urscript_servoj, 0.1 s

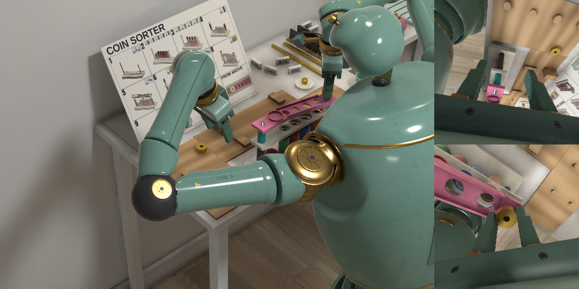R joints 128 36 -89 131 -102 108 16, 371 -111 155, 0 0 -100, 71 -71 0, 28. L joints 128 76 -80 130 162 -113 9, 373 250 211, 1 -34 -94, 100 0 0, 55. Torso joints 184. Base. Camera -605 1068 1241, 59 -49 -64, -64 -77 0
servoj([2.2406, 0.6239, -1.5535, 2.2822, -1.7742, 1.8808, 0.2728]) # right
rq_move(190) # right
servoj([2.2366, 1.3230, -1.3994, 2.2773, 2.8262, -1.9649, 0.1485]) # left
rq_move(128) # left
set_torso([0.184])
set_base([0.000, 0.000, 0.0000])

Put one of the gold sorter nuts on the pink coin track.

servoj([2.2379, 0.6260, -1.5553, 2.2859, -1.7773, 1.8785, 0.2750]) # right
rq_move(201) # right
set_base([0.000, 0.000, 0.0001])
